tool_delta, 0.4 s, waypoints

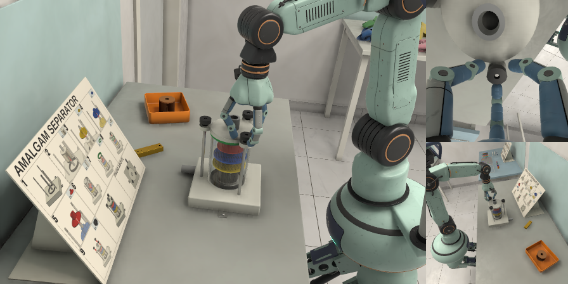R 113 477 856, 0 100 0, 97 0 -22, 39, tips 0 -28 147, 24 13 146, -24 14 146. Base. Camera 685, 4 51 86, 100 -7 0

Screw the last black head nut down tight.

R500500500500500453490t500507500i496498500m504498500 B500500500
